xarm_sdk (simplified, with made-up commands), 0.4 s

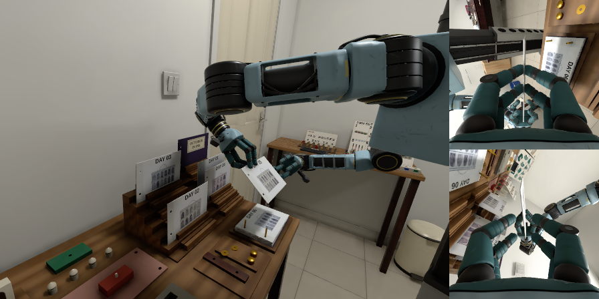R 389 69 177, -28 95 10, -52 -24 82, 23, tips 19 -20 131, 19 20 131, -19 20 131, -19 -20 131. L 374 242 222, -72 -33 -61, 55 26 -79, 0, tips 18 5 129, 19 -6 130, -19 -6 130, -19 5 130. Base. Camera -101 684 454, 78 -56 -28, -56 -83 8
right.set_servo_cartesian([388.7, 69.1, 177.0, 83.2, 34.2, -167.2])
right.set_gripper_position(179)
right.move_thumb(18.8, -19.9, 130.9)
right.move_index(18.6, 19.8, 131.1)
right.move_middle(-18.6, 20.1, 131.4)
right.move_ring(-18.6, -20.0, 131.3)
left.set_servo_cartesian([373.7, 241.7, 222.1, -127.4, -0.3, 114.7])
left.set_gripper_position(0)
left.move_thumb(18.4, 5.2, 128.8)
left.move_index(18.6, -5.7, 130.1)
left.move_middle(-18.6, -5.7, 130.2)
left.move_ring(-18.6, 5.3, 130.0)
base.move(0.0, 0.0, 0.0)

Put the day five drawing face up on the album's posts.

right.set_servo_cartesian([388.5, 69.3, 177.0, 83.3, 34.3, -167.2])
right.set_gripper_position(178)
right.move_index(18.6, 19.7, 131.1)
right.move_middle(-18.6, 20.2, 131.3)
right.move_ring(-18.6, -20.1, 131.2)
left.set_servo_cartesian([365.9, 230.5, 214.0, -125.2, 0.0, 115.2])
left.move_thumb(18.4, -19.9, 111.8)
left.move_index(18.6, 34.4, 92.7)
left.move_middle(-18.6, 34.3, 92.9)
left.move_ring(-18.6, -34.5, 93.8)
